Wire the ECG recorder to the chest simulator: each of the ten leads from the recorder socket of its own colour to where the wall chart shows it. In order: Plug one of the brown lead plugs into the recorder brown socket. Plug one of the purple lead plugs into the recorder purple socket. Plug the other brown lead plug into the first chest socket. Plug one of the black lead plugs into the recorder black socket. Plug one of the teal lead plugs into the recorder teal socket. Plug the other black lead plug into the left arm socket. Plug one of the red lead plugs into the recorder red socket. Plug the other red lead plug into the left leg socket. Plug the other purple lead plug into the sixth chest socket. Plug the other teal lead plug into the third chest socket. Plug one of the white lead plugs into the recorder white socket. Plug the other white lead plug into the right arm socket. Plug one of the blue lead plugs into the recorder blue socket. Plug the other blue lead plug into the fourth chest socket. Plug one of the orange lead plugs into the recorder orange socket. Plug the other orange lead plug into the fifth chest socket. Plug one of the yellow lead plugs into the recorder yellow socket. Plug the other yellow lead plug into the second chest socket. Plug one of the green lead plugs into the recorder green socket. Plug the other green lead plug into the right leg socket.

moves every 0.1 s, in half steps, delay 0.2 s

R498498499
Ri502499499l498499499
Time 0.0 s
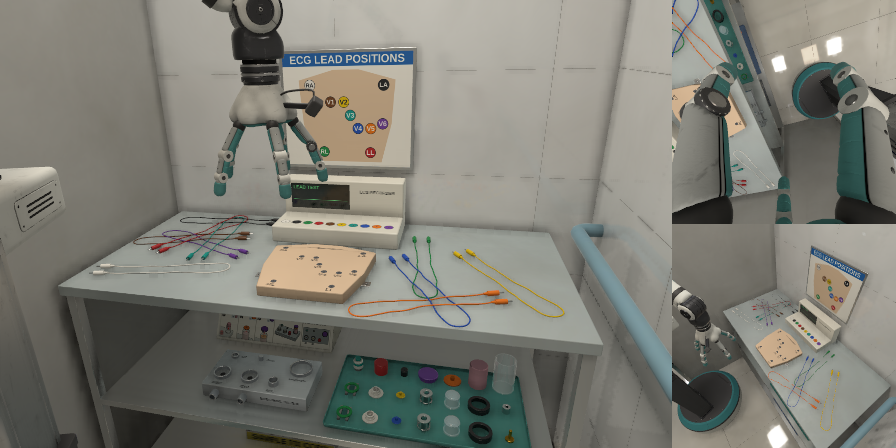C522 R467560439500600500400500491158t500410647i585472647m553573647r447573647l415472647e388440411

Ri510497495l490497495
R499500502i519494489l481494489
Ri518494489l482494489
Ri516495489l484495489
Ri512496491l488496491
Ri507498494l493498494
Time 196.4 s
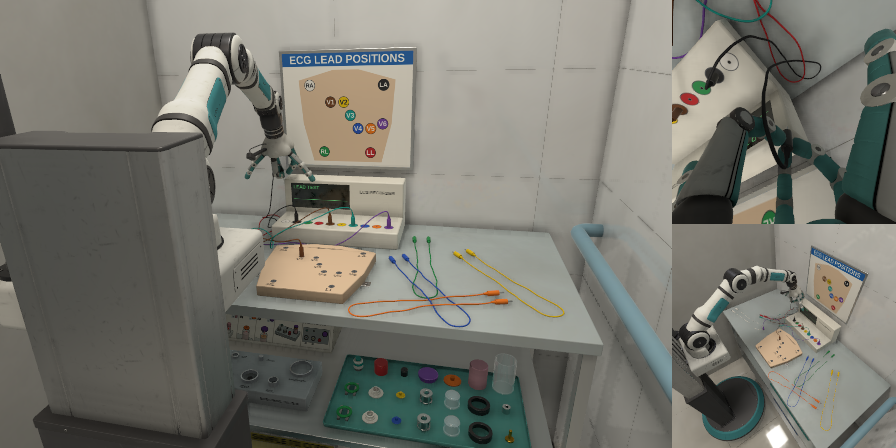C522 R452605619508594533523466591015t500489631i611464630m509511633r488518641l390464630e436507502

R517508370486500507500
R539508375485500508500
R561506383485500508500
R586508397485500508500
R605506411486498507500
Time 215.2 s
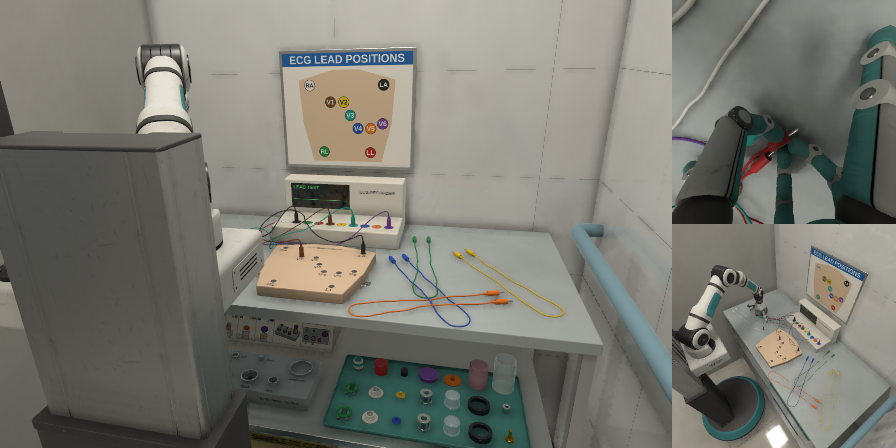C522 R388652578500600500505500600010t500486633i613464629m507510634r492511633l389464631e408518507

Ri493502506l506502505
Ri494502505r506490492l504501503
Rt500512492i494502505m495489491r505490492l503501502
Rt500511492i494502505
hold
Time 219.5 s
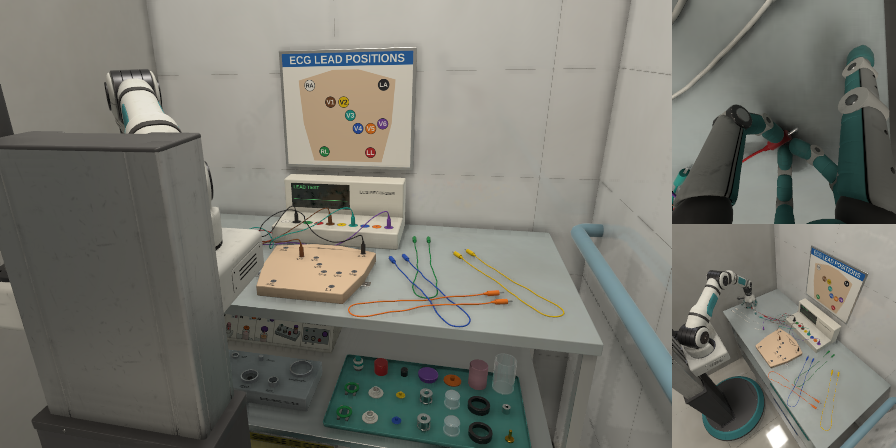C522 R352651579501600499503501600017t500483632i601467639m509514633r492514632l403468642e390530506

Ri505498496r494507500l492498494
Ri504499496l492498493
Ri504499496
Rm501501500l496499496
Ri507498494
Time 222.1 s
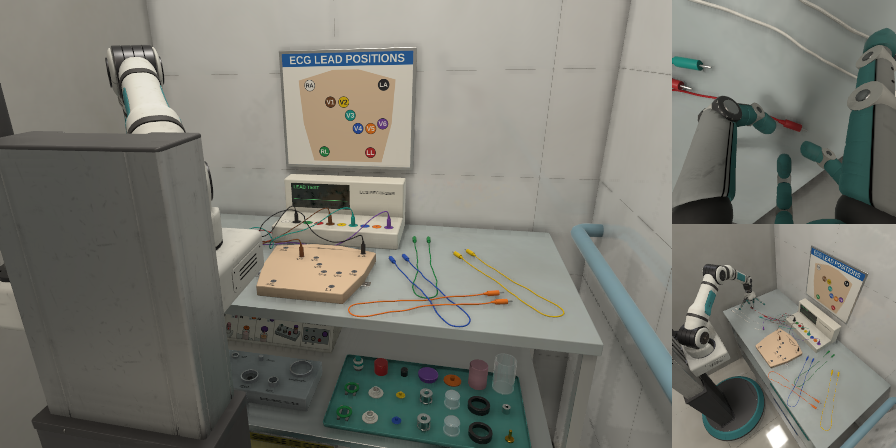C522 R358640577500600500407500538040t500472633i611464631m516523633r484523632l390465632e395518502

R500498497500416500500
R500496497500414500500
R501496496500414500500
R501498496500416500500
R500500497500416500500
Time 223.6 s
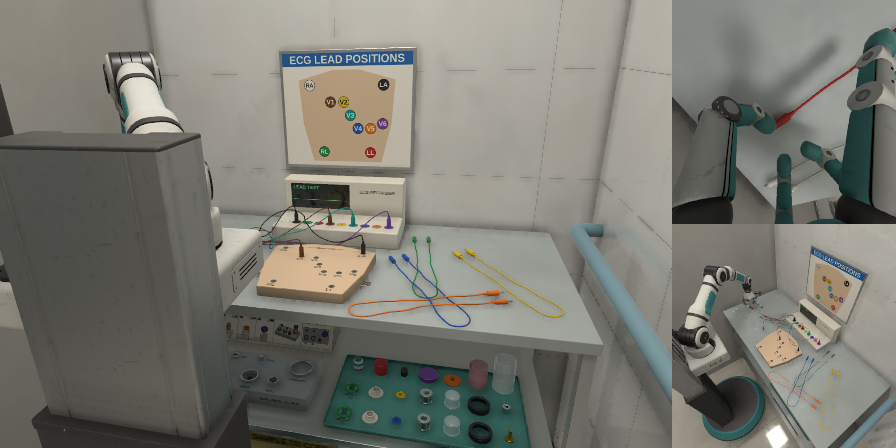C522 R354641578500600500496500400040t500472633i611464631m516523633r484523632l390465632e393521503

R500522497500498500500t500502500m499499500r501499500
R500544497500494500500t500505500m497496500r502496500
R500550497500494500500t500505500
R498538499t500505500m497496500r503496500
R500530497500498500500t500504500m497496500r503496500
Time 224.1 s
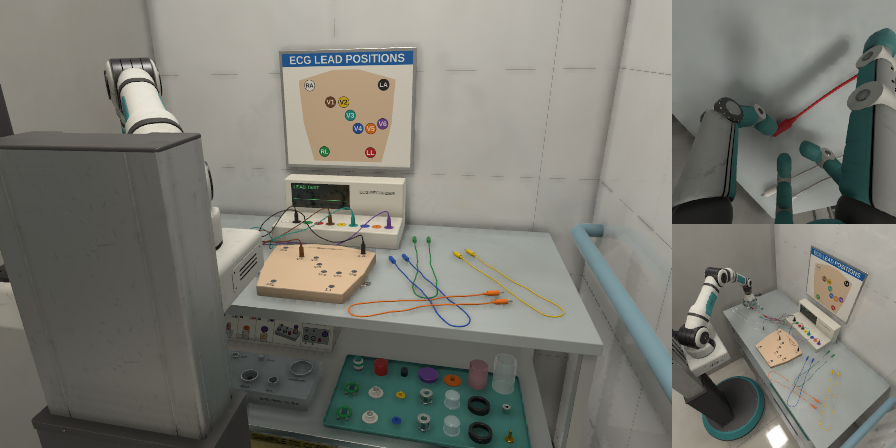C522 R354649578500600499499499400033t500476633i611464631m515520633r485520632l390465632e391526504

R501520498t500501499i501499499m499498499r501499499l497499497
R501510498t500505496i499500501m496495497r503496497l499499499
R501504498t500499500i501499499m500499500r500500501l497499497
Rt500502500m499498500r501498500l498499498
Rt500503499i497501502m498498499r502497499l502500501
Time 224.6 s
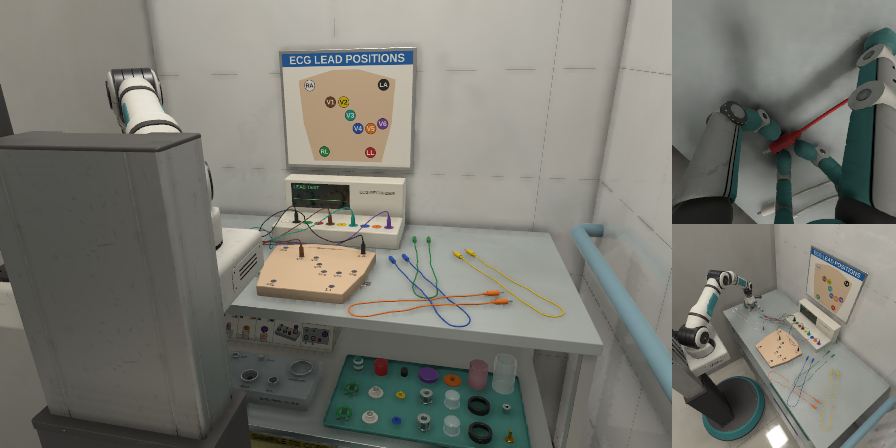C522 R353654578500600499500499400022t500481630i611464631m511515631r488516631l389464631e391530506

Rt500507497i494502505m497495497r504495497l505501504
Rt500509494i494502505m495493495r505493495l507502506
Rt500508495i494502505m495493495r505493495l507502506
Rt500506497i494502505m496494497r504494497l508502506
Ri494502505
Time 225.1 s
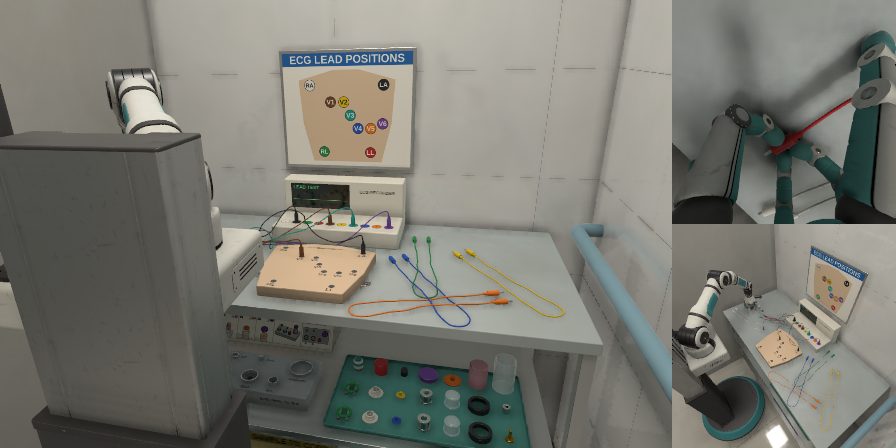C522 R353654579500600500501500400011t500487628i609464632m508511629r492512628l392465634e391529506

Rt500506497l508502506
Rt500507496i494502505m496493496r503494496l506502505
hold
Rt500508496m496493495r504493496
Rt500508495i494502505m496492494r504493495l508502506
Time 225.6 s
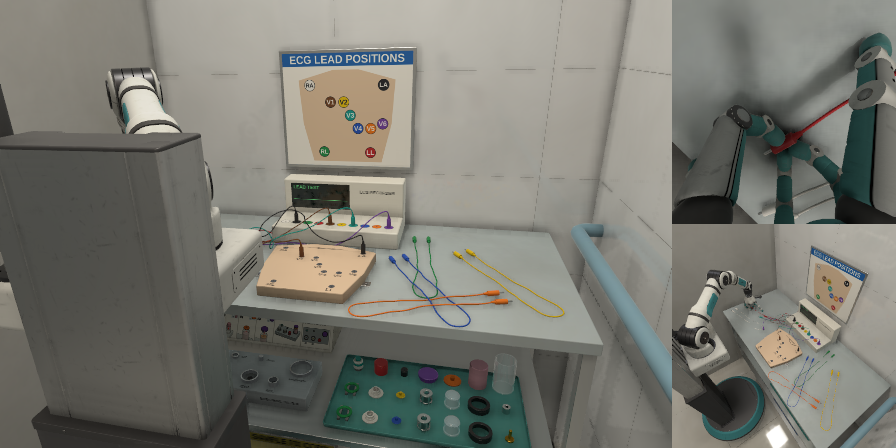C522 R353653579500600500500500400010t500487629i608465633m507511630r493511630l392465634e391529506

hold
R502500494
R504486495i492502506r504492494
R503466497
R503434500i494502504
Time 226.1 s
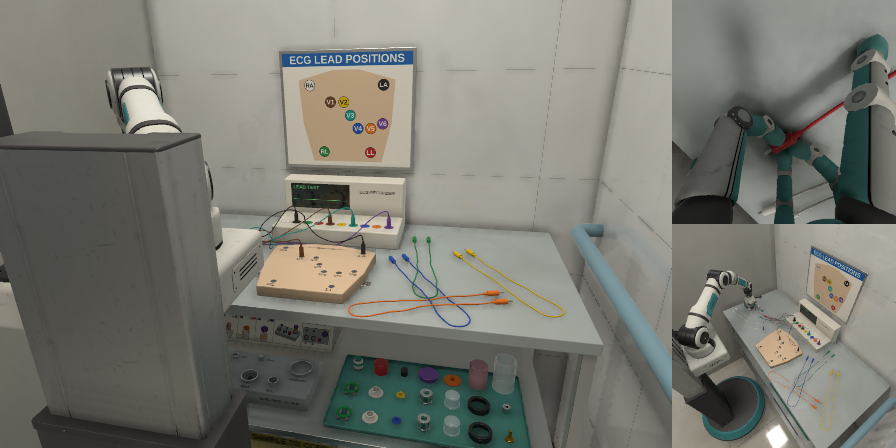C522 R353652578500600500500500400010t500488630i605466636m507511631r493511631l396466637e391528505

R504402501i496502503l503501502
R507378501500502500500i496502503
R509370502500510500500
R522378511500532500500i498500501l502501501
R537396521500558500500
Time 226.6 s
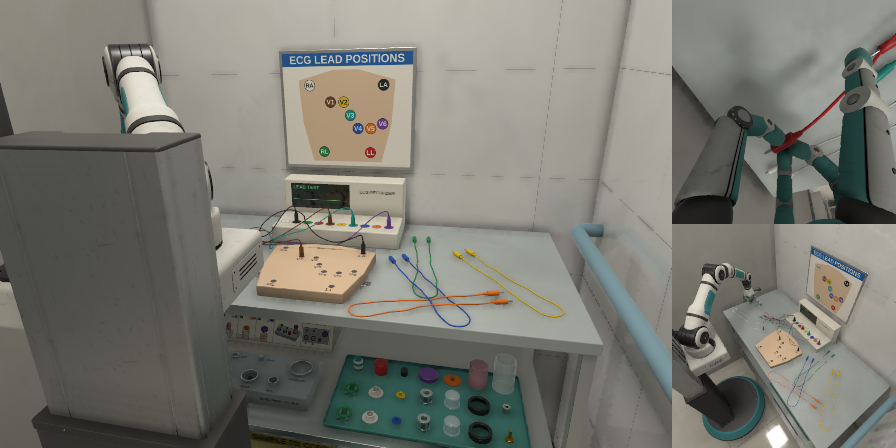C522 R354627579500600500497500400010t500488630i598469642m507511631r493511631l401468641e395514499

R550434527498576499500
R556472530498586499500i499500500l503501502
R559492532500590500500
R559496532500590500500i498501501m496491494l503501502
R561496534500590500500i497502502m496491493l501500500
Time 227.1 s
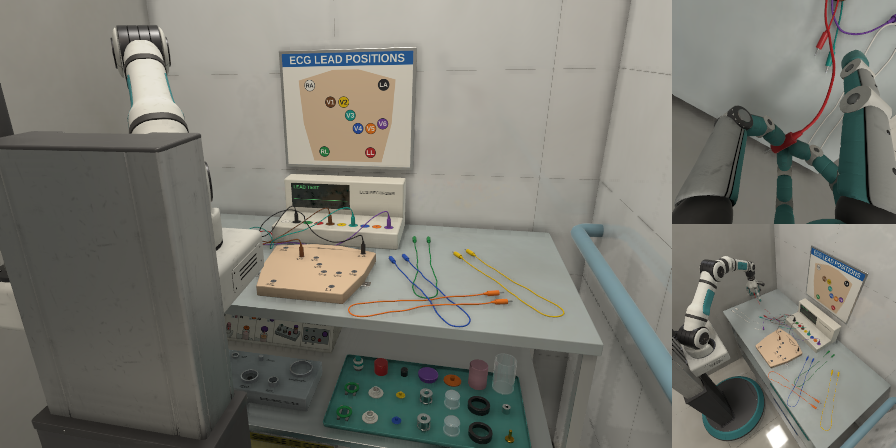C522 R367612587500600500434500425010t500488630i595469642m507511631r493511631l404469643e402510499

R561498534500590500500
R562498535501590498500
R561498537501590498500r503492494l502501501
R561498534500590500500i499500500l504501502
R562498532500590500500
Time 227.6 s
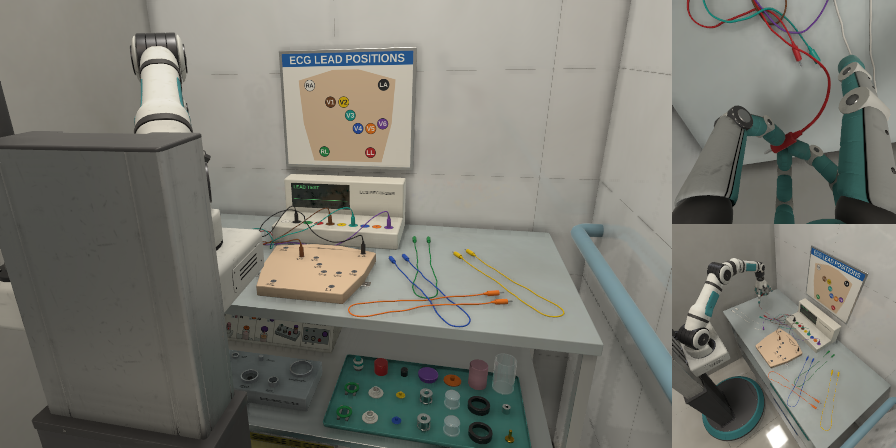C522 R383612597500600500400500499010t500488630i593470644m507511631r493511631l406469643e408514505

R562498535500590500500
R562498535502590501500i498500501r503491494l502501501
R570498539502588507500
R580494542504586514500
R590494549507580522500
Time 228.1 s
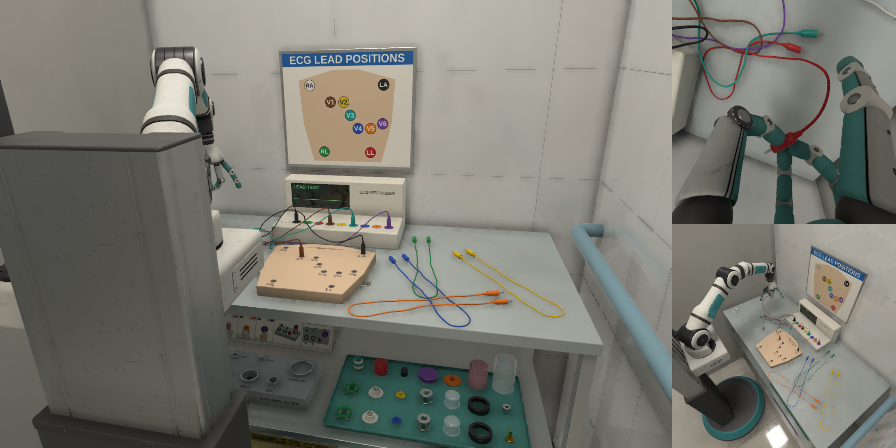C522 R399612608498600500432498573009t500488630i591470645m507511631r493511631l410471645e416521510

R593492554514572530500
R598494555521566534500
R601492555527562533500
R598492552529556528500
R590494546526548522500
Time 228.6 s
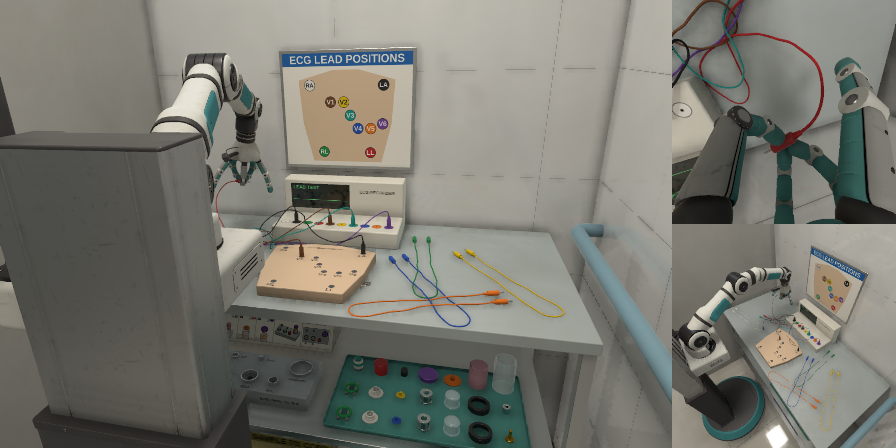C522 R424611623477595521495477597009t500488630i590470645m507511631r493511631l410471645e433522512

R571500534518532513500m497490493
R553504524509514505500
R529502512
hold
hold
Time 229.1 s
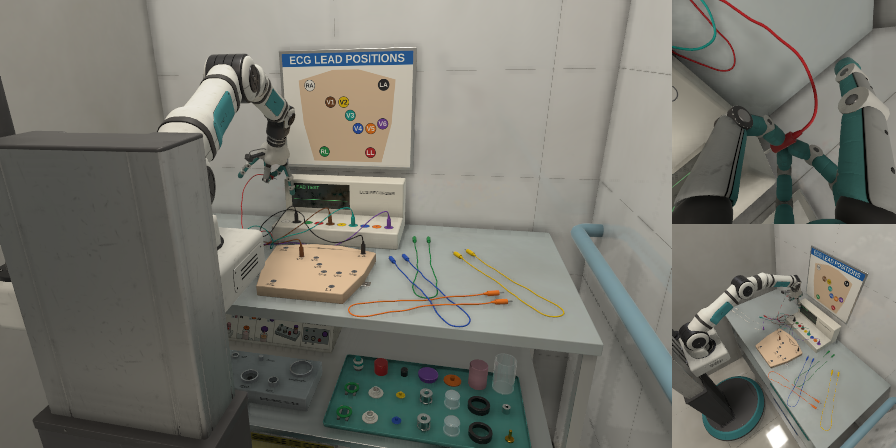C522 R440611633474588539522466591009t500487630i590470645m507510631r493511631l410471645e441525512

hold
R501498496502502501500
hold
R501498498500500500500t500508495i506498496r497504500l494498496
Ri507498496l492497495
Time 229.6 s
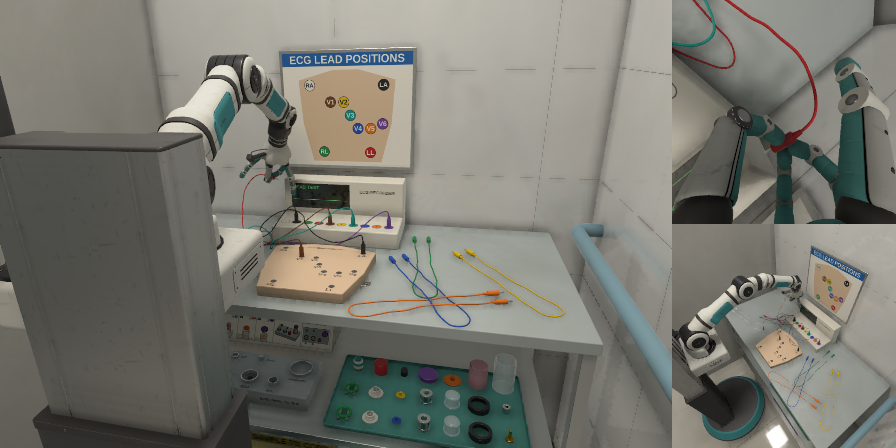C522 R440611633475588540523466591009t500487630i590470645m507510631r493511631l410471645e441524512

Ri508498495m497490492r494507505l491497495
Ri508498495r497502504l491497494
Ri508498495r500498502l492497494
Ri508497495r502497501l493498495
Ri507498495l492498494
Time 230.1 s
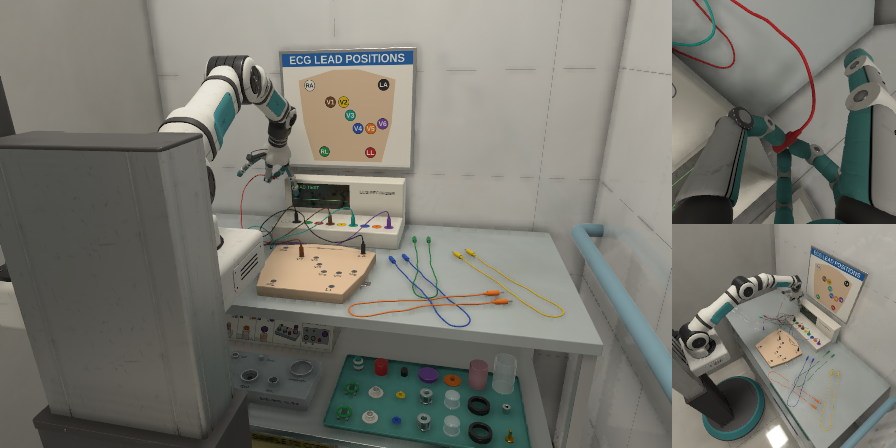C522 R440611633475588539523466591014t500488630i600468639m508510631r488516635l399467638e441525512

Rr503496500l492498494
hold
hold
R512498492
R520498486
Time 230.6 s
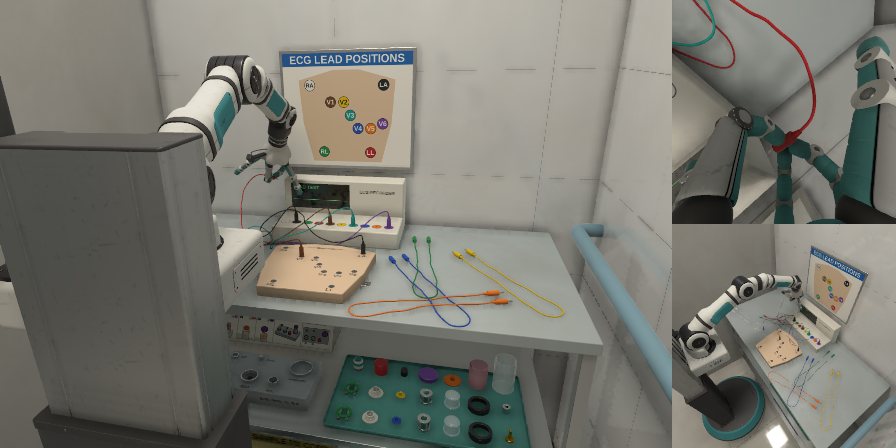C522 R440611633475588539523466591012t500488631i607466634m508510631r491514636l390465631e441525512

R526498482500502500500
R522498484500502497500
R515494489498502493500
R508490494496504489500
R507488495496506486500
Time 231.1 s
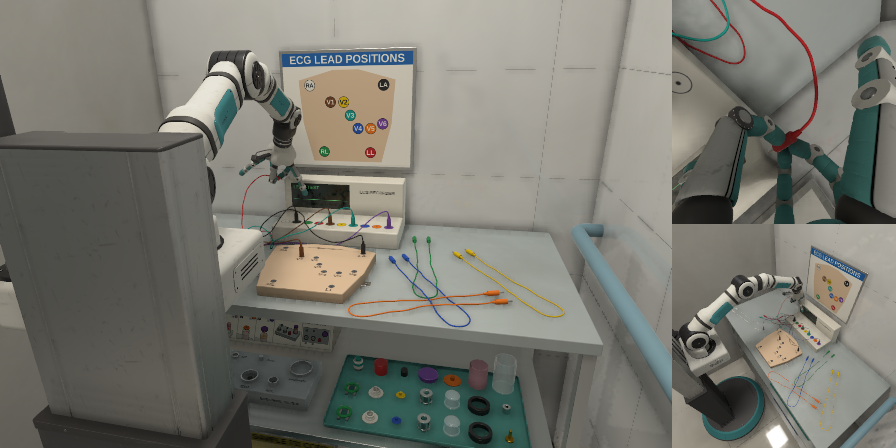C522 R445611630477589539523466591012t500488630i607466634m508510631r491514637l389464631e443522510

R510488495498506487500
R511488494498504487500
R512490492496504486500
R511490494496506486500
R510490495498506487500
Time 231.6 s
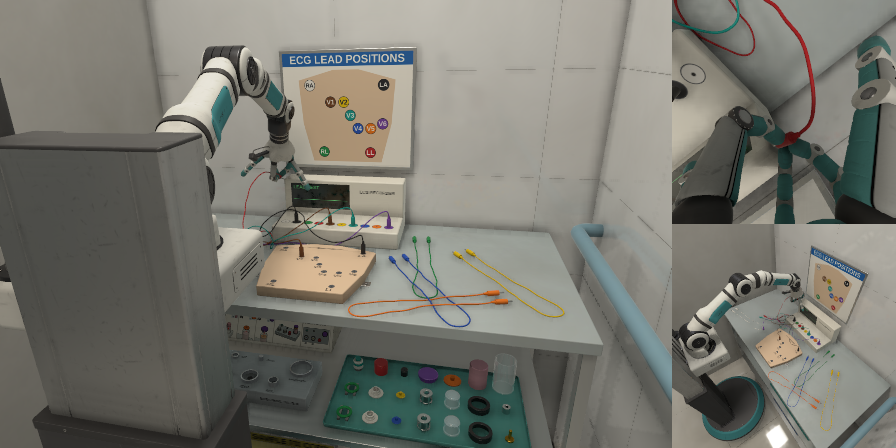C522 R447609629490592537523466591011t500488631i607466634m509509631r492513636l389464631e440520510

R510492495498504487500
R512492495496504486500i504498496r497503503l499499499
R514492496496506486500r497504504
R514494496498506487500
R515496495498504490500i502499498r498503503
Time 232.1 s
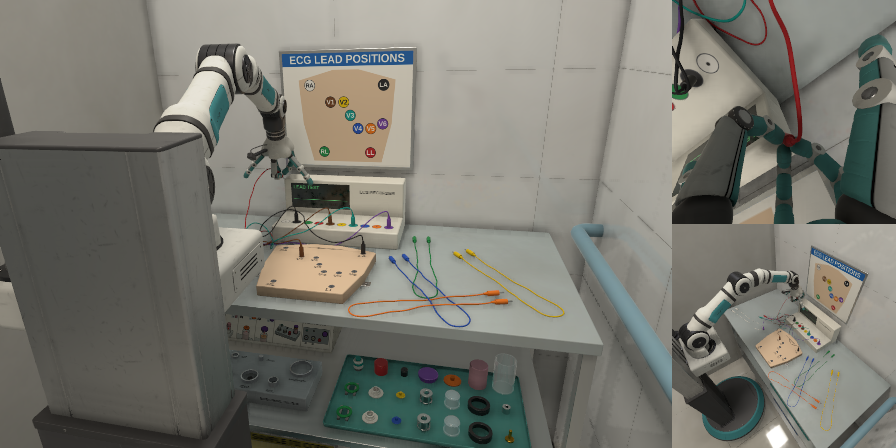C522 R450607629503594535523466591013t500488632i610464632m511510631r490514638l389464630e438519510

R516496493498502493500r499502503l499500499
R511494491
R503490484
R494482458
R490478428496500502500
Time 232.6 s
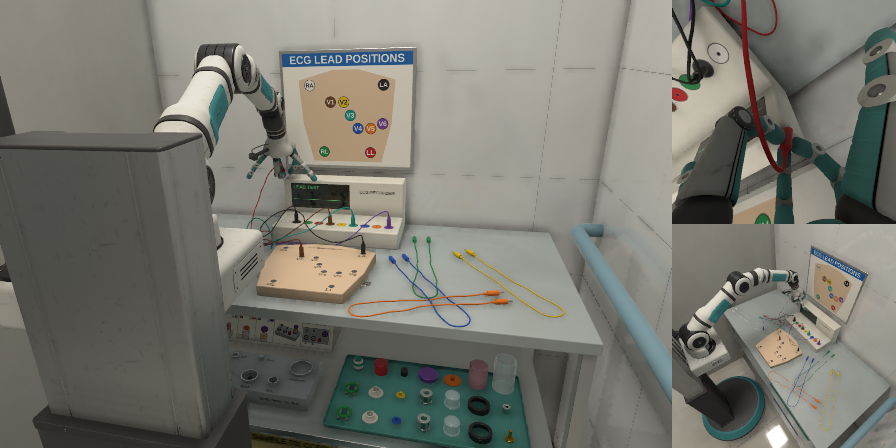C522 R453606627508594533523466591016t500488631i611464630m510510631r488517642l388464629e437517509

R494484397493500505500
R502500378489500506500
R516506368485500508500
R533508373481500510500
R569510414477500512500
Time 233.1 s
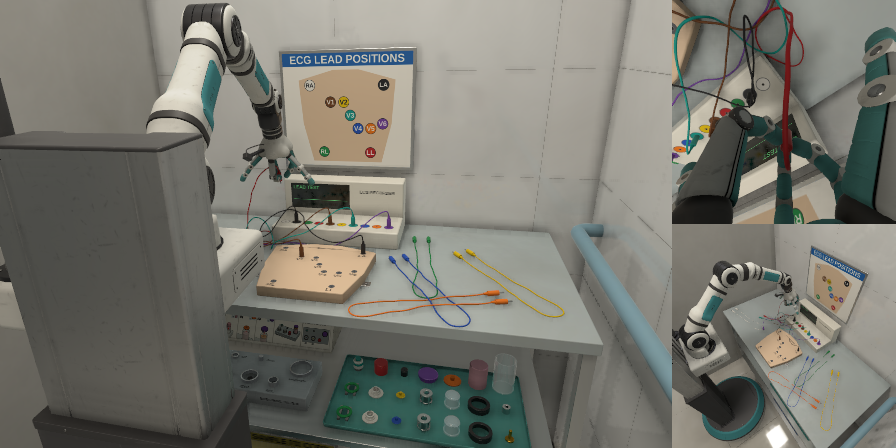C522 R453605600505596527524473593015t500488631i611464630m510510631r488517642l388464629e437497493

R601514465473498513500
R613524513474498515500
R605534535480498511500
R579556534486500507500
R550576522492500503500
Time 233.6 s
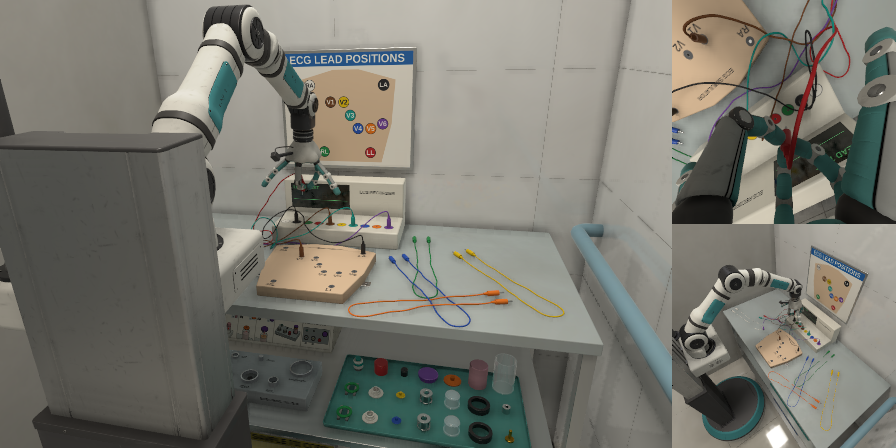C522 R476610593493600506525495597015t500488631i611463630m510510631r488517642l388464629e451508499

R523578510496500502500
R507566501
R501540496
R500514497
hold
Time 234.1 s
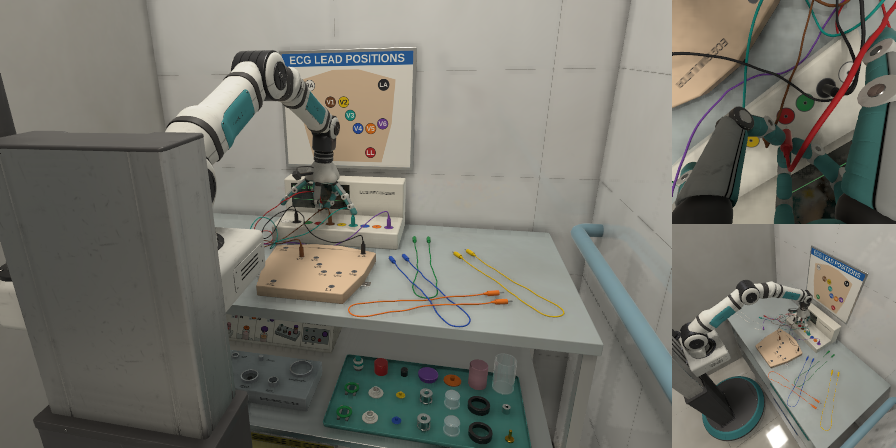C522 R483628596491600502525500597015t500488631i611463630m510510631r488517642l388464629e456523507

hold
R500498497
hold
R501502498500500497500
R503506500498500493500
R504508501496500489500
R504508501498500487500
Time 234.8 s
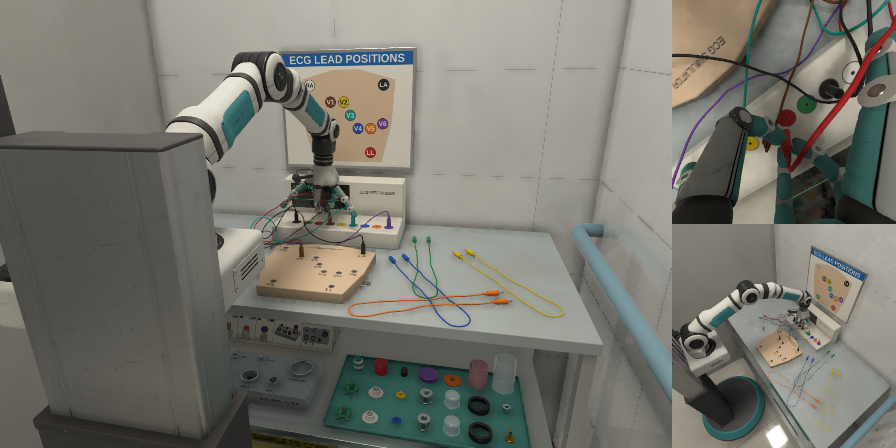C522 R483629596493600502525500597015t500488631i611463630m510510631r488517642l388464629e456524508

R503504503499500492500
hold
hold
hold
hold
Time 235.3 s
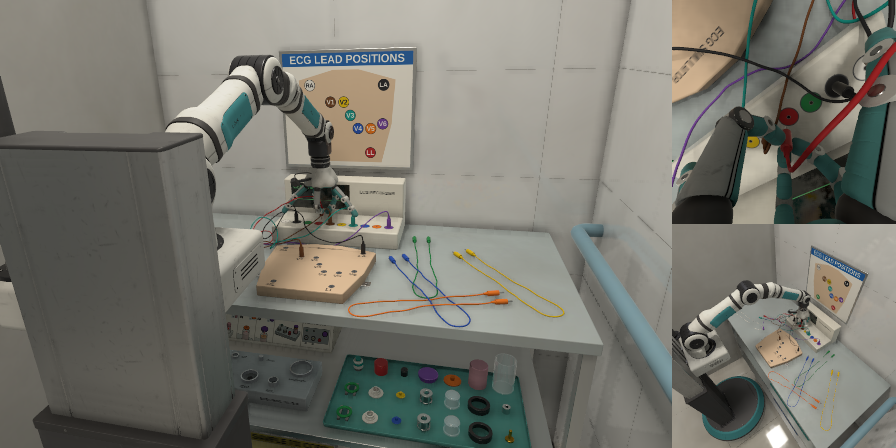C522 R484630597500600500525500597015t500488631i611463630m510510631r488517642l388464629e454525509

hold
R500500494
hold
R500498497
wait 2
R497502497
R493506496
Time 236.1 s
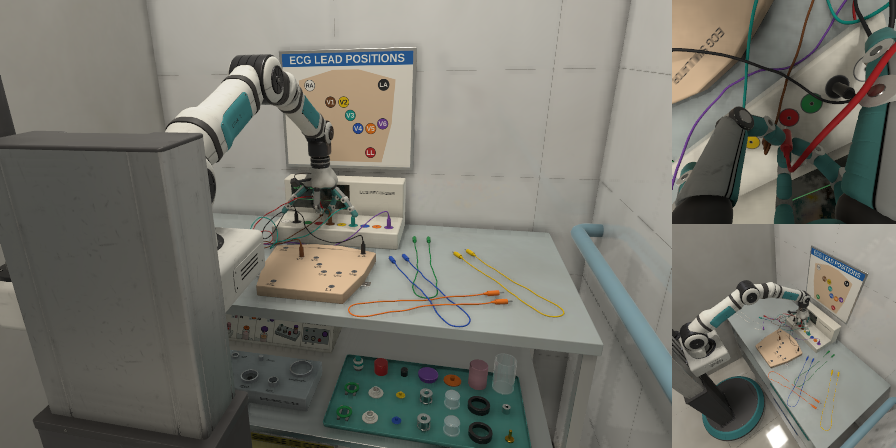C522 R484631597500600500525500597015t500488631i611463630m510510631r488517642l388464629e454525509

R491508495
R493508496
R494506498
R497506497
R500506497
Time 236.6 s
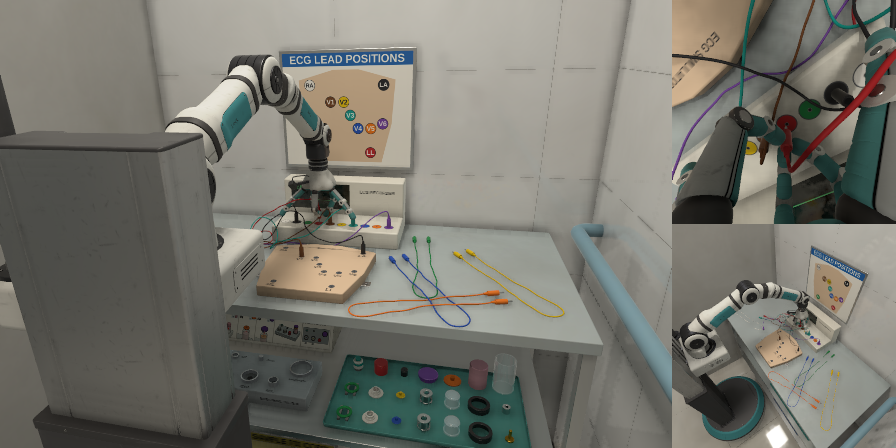C522 R482633596500600500525500597015t500488631i611463630m510510631r488517642l388464629e454525509

R500506497
R501506498
R501506498
hold
hold
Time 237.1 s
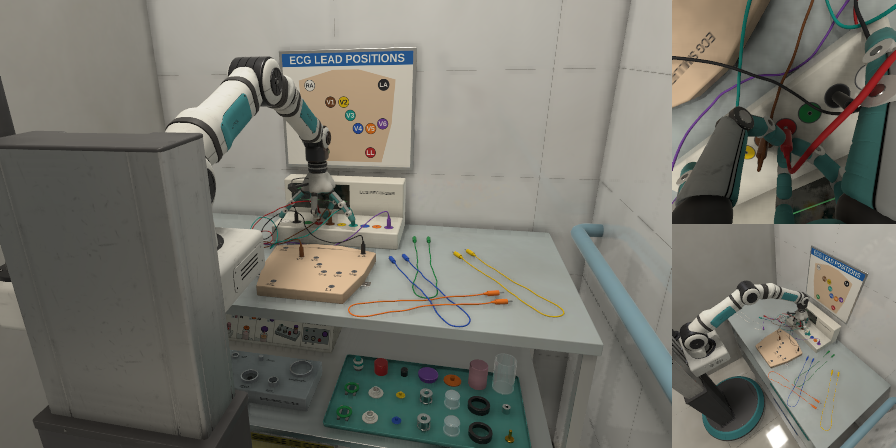C522 R482635596500600500525500597015t500489630i611463630m509511631r488517642l388464629e454526509

hold
R501502498
R501504498
R503506497
hold
R504504498
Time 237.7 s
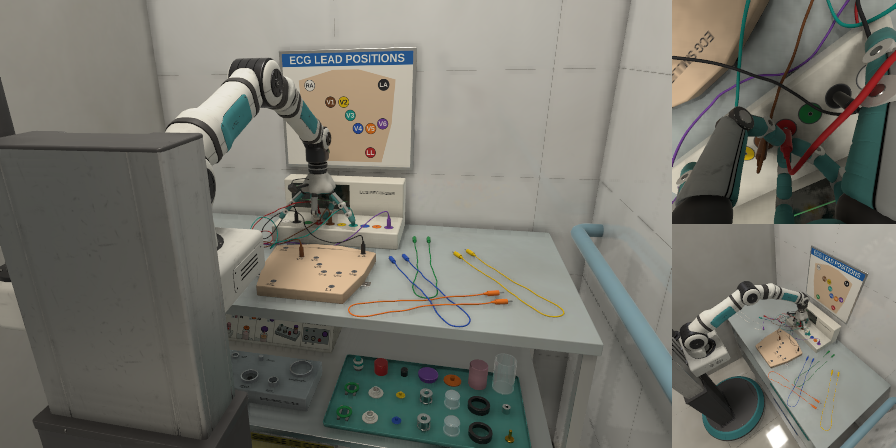C522 R482635596500600500525500597015t500489630i611463630m509511631r488517642l388464629e454526510

R503506500
hold
hold
hold
Rt500495503i501500500m500503503r502496492
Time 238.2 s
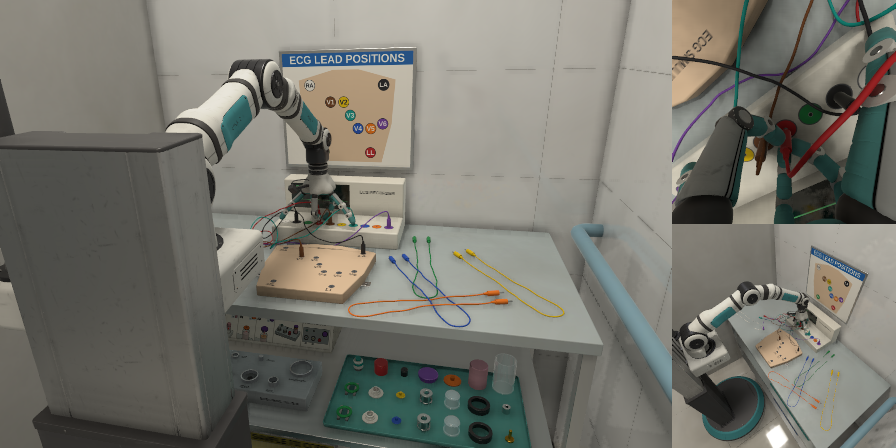C522 R482636597500600500525500597015t500488630i611463630m509510630r488517642l388464629e454527510

Rt500492503m501505503r502497491
R501504498t500491503i501500500m502506503
R500500497t500494503
Rt500497501m501501500
hold
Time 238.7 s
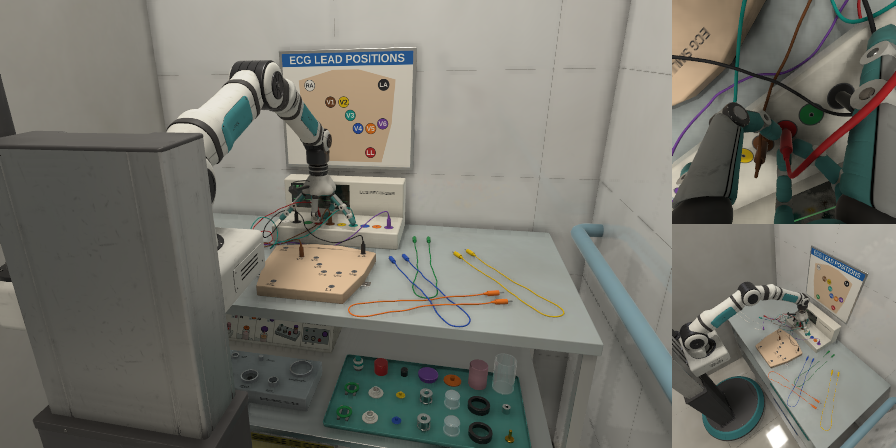C522 R482637597500600500525500597021t500480633i613463629m511515633r490514633l388464629e454527510

R500494497t500502499
R498484499t500503499
R498476499
R498470499
R498476499
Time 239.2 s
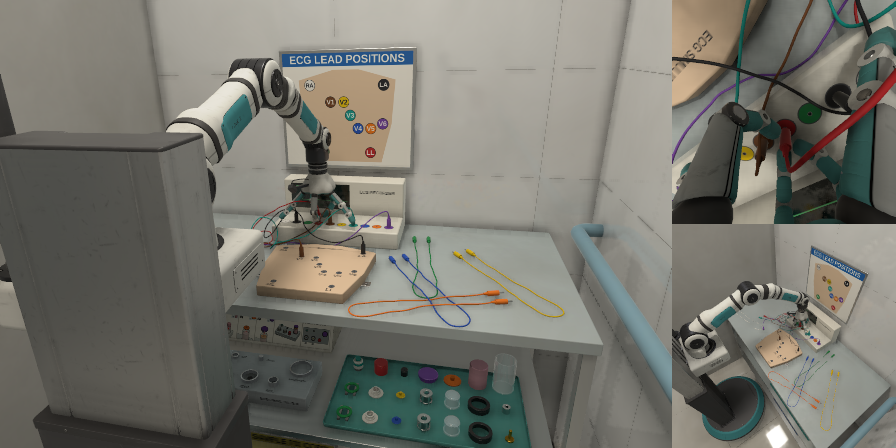C522 R482634597500600500525500597020t500482633i612463630m511515633r490514633l388464629e454526509

R500486497
hold
R501498498
hold
hold
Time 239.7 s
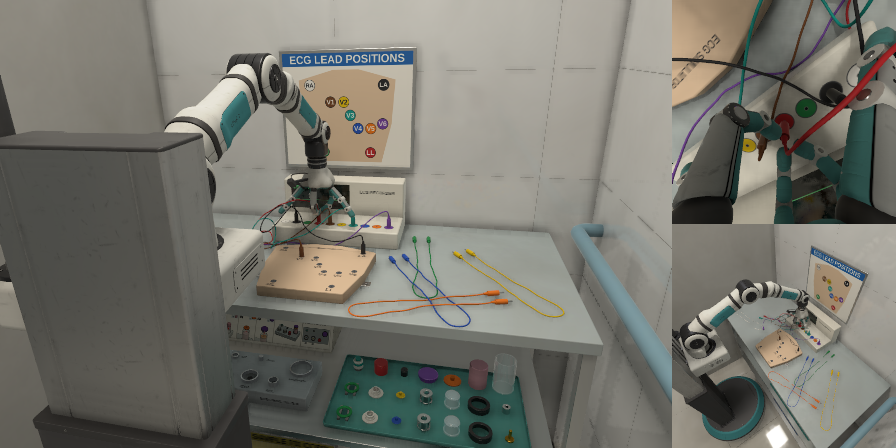C522 R481631597500600500525500597020t500482633i612464630m511515633r490514633l388464629e453524509

Rt500503500m498497500r502498500
Rt500505500m497495500r503496500
Rt500505500r503496500
Rt500505500m497495500r503495500
Rt500505500m496495500r503495500
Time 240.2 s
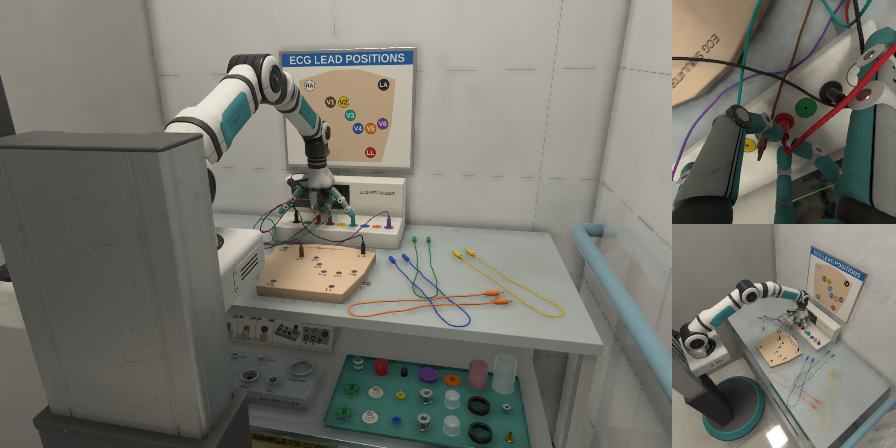C522 R481631597500600500525500597012t500486633i612464630m509512633r492511633l388464629e453524509

Rt500505499m496495499r503495499
Rt500500499m497497499r504495500
Rt500499499m499500498r505495501
Rt500505497m497496496r503497497l501500501
Ri499501501m496496496r502498496l502500502
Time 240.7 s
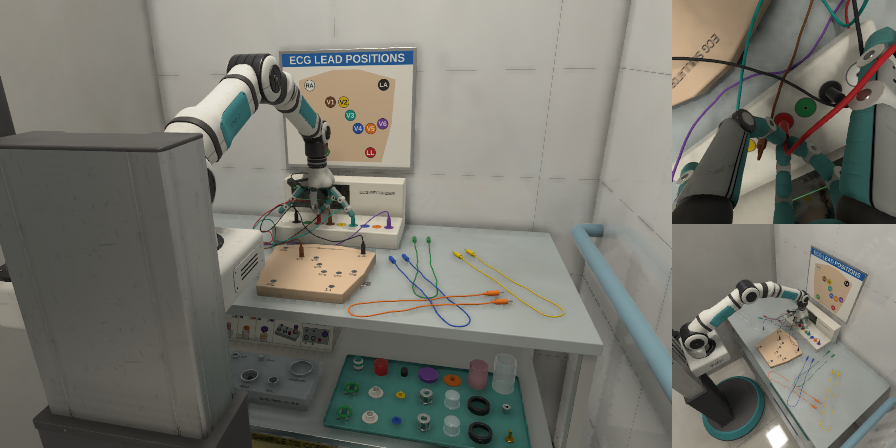C522 R481631597500600500525500597003t500488633i612464630m507508634r496505634l388464629e453524509

Rt500507497i498501502l503501503
Rt500506496i497501503m496495496l504501504
Ri497501502m495494495r503497496l505502505
R500504497t500506495i497501502l506502505
R500508497t500507495m495493495
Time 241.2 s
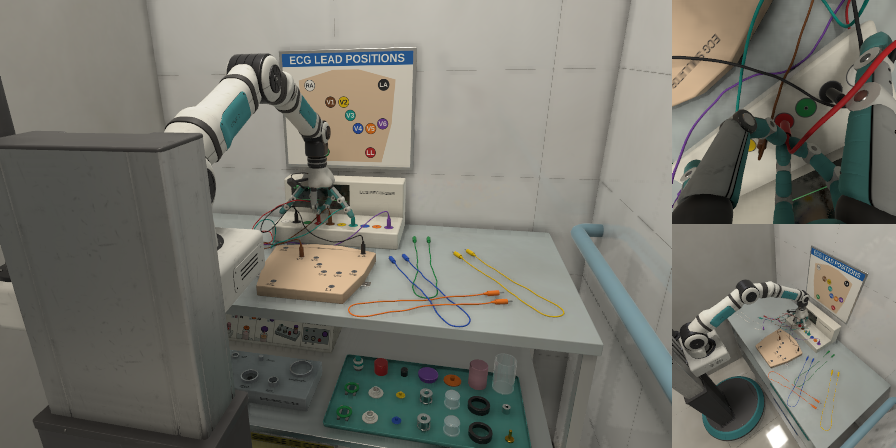C522 R481631597500600500525500597002t500491633i608465633m506509634r496505632l391464633e453524509

R500514497i495501504m495492494r504496496l502501501
R500520497t500508494i494502504m494492493r504495495l503501502
R500524497i494502504l504501503
R500528497t500509493m494491493l505502503
R500526497t500510493i497501502m494491493r505494494l504501503
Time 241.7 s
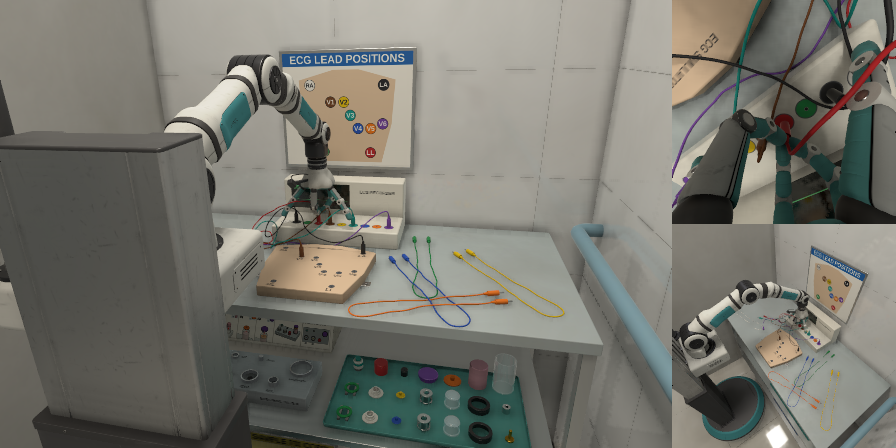C522 R481632597500600501525499597002t500490633i601467638m506509633r495505632l397467637e454525509

R500526497
Rt500511493i497501502m493490493r506494494l503501502
hold
R500518497t500512492i496501502m493489492r507493493l502501501
R498512496t500512491m493489491l502501501
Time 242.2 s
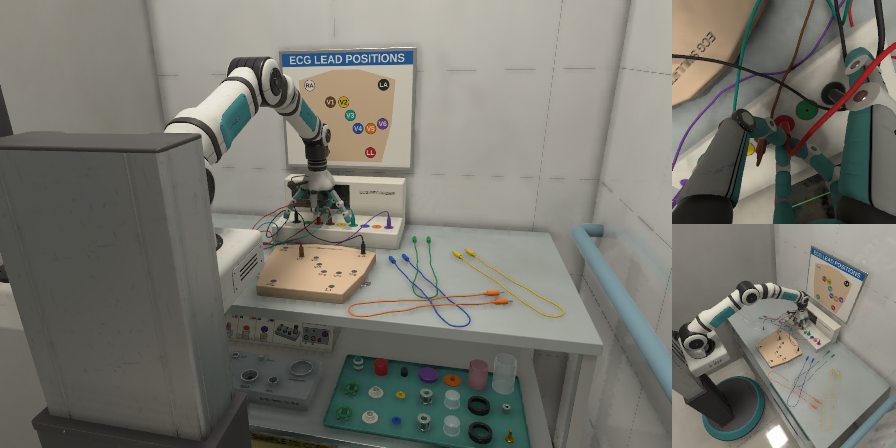C522 R481633597500600501525499597002t500490632i598468640m506509633r495505631l403468641e454526509

R498504496t500513491i496501502m492489491r507492492l503501501
R500500497
R500498497t500514489i497501502m492488490r508491491l503501501
R500500497t500514488i497501502m491487489r508491490l502501501
hold
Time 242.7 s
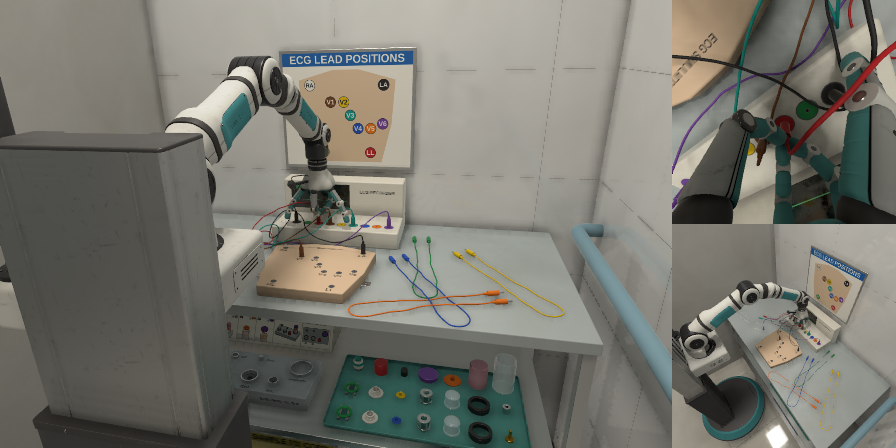C522 R481632597500600500525500597002t500491633i594469642m506509633r495505632l407470643e454525509

Rt500515487i496501502m491487487r508490489l503501502
hold
hold
hold
hold
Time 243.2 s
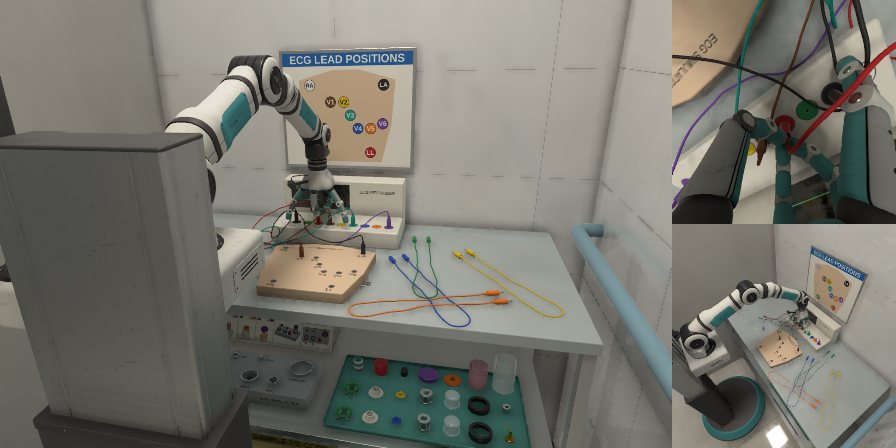C522 R481632597500600500525500597002t500491633i591470644m506509634r495505632l410471645e453525509

hold
Rt500512489i501500500m493489489r507492491l498499499
Rt500500496i510497495m500499495r499503497l489496494
Rt500487499i518495488m508510500r494510498l482494488
Rt500484501i517495488m509512500r490515501l483495488
Rt500481502i514496489m511514501r489516503l488496491
